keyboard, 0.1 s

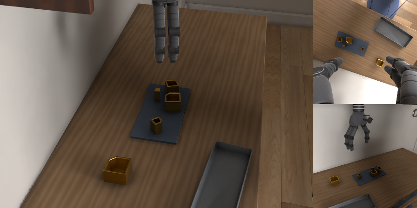R 19 523 939, 0 100 0, 10 0 -99, 121, tips 0 -74 177, 15 69 178, -15 69 178. Camera 833, 1 61 79, 100 -1 0

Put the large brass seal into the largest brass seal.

> d2 f6 w5 q3 x15 thumb 0 3 0 index 0 -3 0 middle 0 -3 0
